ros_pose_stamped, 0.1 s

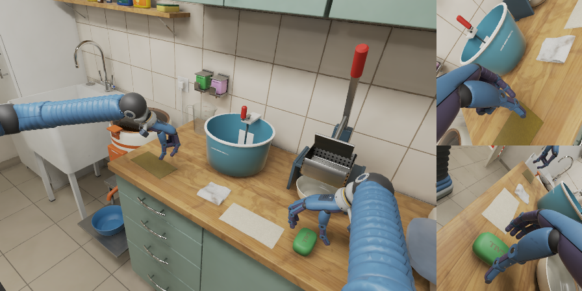R 793 -547 63, 0 0 -100, 5 100 0, 88, tips 15 -10 141, 23 93 142, 6 93 142, -10 94 137. L 766 19 113, 0 0 -100, -91 42 0, 13, tips 16 -21 144, 15 -64 142, 6 -34 80, -9 -32 71. Camera 178 -591 669, 72 46 -52, 57 -82 6
right_pose: {position: {x: 0.7926, y: -0.5475, z: 0.0634}, orientation: {x: -0.025, y: -1.000, z: 0.002, w: 0.000}}
right_gripper: {position: 0.0883}
right_thumb: {thumb_x: 0.0150, thumb_y: -0.0101, thumb_z: 0.1413}
right_index: {index_x: 0.0229, index_y: 0.0930, index_z: 0.1423}
right_middle: {middle_x: 0.0058, middle_y: 0.0933, middle_z: 0.1421}
right_ring: {ring_x: -0.0102, ring_y: 0.0938, ring_z: 0.1372}
left_pose: {position: {x: 0.7657, y: 0.0191, z: 0.1128}, orientation: {x: -0.538, y: 0.843, z: 0.001, w: 0.002}}
left_gripper: {position: 0.0131}
left_thumb: {thumb_x: 0.0163, thumb_y: -0.0211, thumb_z: 0.1445}
left_index: {index_x: 0.0150, index_y: -0.0643, index_z: 0.1422}
left_middle: {middle_x: 0.0057, middle_y: -0.0342, middle_z: 0.0803}
left_ring: {ring_x: -0.0087, ring_y: -0.0317, ring_z: 0.0706}

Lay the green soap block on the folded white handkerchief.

right_pose: {position: {x: 0.7929, y: -0.5485, z: 0.0312}, orientation: {x: -0.025, y: -1.000, z: 0.002, w: 0.000}}
right_thumb: {thumb_x: 0.0151, thumb_y: -0.0100, thumb_z: 0.1417}
right_index: {index_x: 0.0222, index_y: 0.0929, index_z: 0.1423}
right_middle: {middle_x: 0.0058, middle_y: 0.0937, middle_z: 0.1423}
right_ring: {ring_x: -0.0102, ring_y: 0.0936, ring_z: 0.1372}
left_pose: {position: {x: 0.7657, y: 0.0188, z: 0.1127}, orientation: {x: -0.538, y: 0.843, z: 0.001, w: 0.002}}
left_gripper: {position: 0.0119}
left_thumb: {thumb_x: 0.0153, thumb_y: -0.0182, thumb_z: 0.1430}
left_index: {index_x: 0.0148, index_y: -0.0642, index_z: 0.1423}
left_middle: {middle_x: 0.0058, middle_y: -0.0344, middle_z: 0.0812}
left_ring: {ring_x: -0.0087, ring_y: -0.0312, ring_z: 0.0699}
